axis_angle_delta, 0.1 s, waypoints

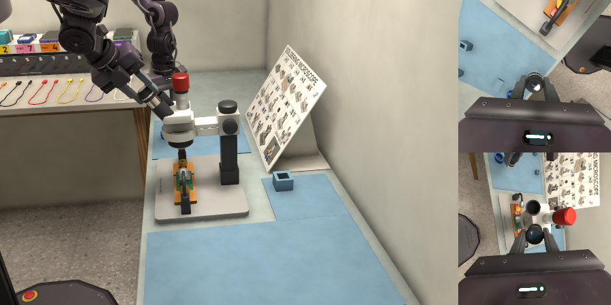R 397 53 296, 54 33 -77, 82 -2 57, 35. L 433 313 138, 0 0 -100, -86 -51 0, 35. Base. Camera 478 -889 655, 10 86 -49, 99 -12 -1

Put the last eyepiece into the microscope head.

right position: 0.1 0.0 -0.2; rotation: 0.28 -0.14 -0.95 0.5; gripper: 1.8
left position: 0.0 0.0 0.0; rotation: 0.62 -0.78 -0.08 0.1; gripper: 1.8
base: 0.0 0.1 0.0
